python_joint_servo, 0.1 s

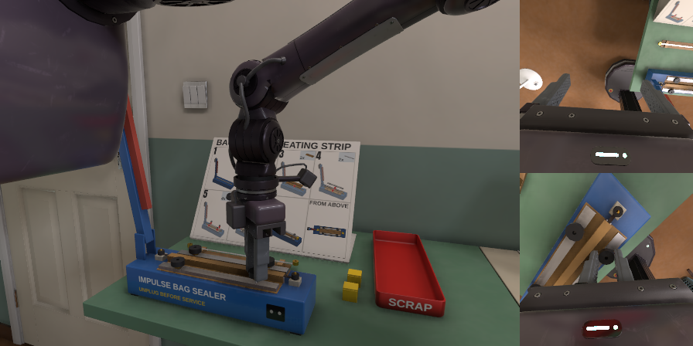R joints 101 46 -124 128 -64 -10 -146, 333 -175 92, 0 0 -100, -72 -69 0, 24. L joints 139 44 -130 96 -84 32 131, 494 289 346, 0 0 -100, 0 -100 0, 110. Torso joints 770. Base. Camera -130 -349 341, 92 33 -18, 34 -94 0
right.servo_j([1.759, 0.804, -2.171, 2.239, -1.120, -0.177, -2.553])
right.gripper.move(0.024)
left.servo_j([2.424, 0.765, -2.275, 1.674, -1.471, 0.567, 2.295])
left.gripper.move(0.110)
torso.move(0.770)
base.move(0.000, 0.000, 0.000)

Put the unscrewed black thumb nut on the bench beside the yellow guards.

right.servo_j([1.763, 0.806, -2.169, 2.241, -1.123, -0.175, -2.549])
right.gripper.move(0.020)
